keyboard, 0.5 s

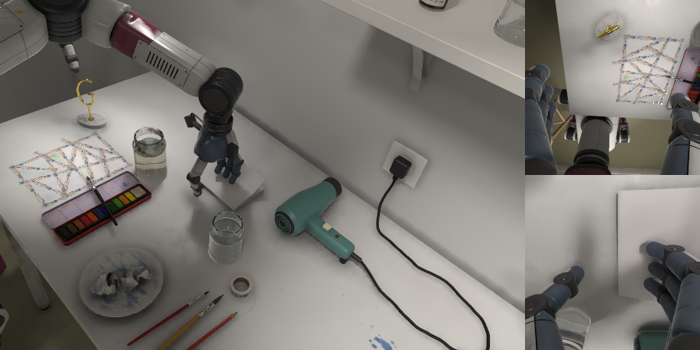R -28 694 702, -3 100 -4, 65 5 76, 70, tips 0 -41 145, 23 44 147, 0 47 147, -23 44 147. L -388 509 876, 0 100 0, 72 0 -70, 126, tips 0 76 145, 23 -74 147, 0 -74 147, -23 -74 147. Camera 1481, 9 68 73, 99 -13 0

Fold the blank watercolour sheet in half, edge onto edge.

R> d11 r28 w12 i3 q39 l1 z32 thumb 0 -6 0 index 0 3 0 middle 0 0 2 ring 0 2 1
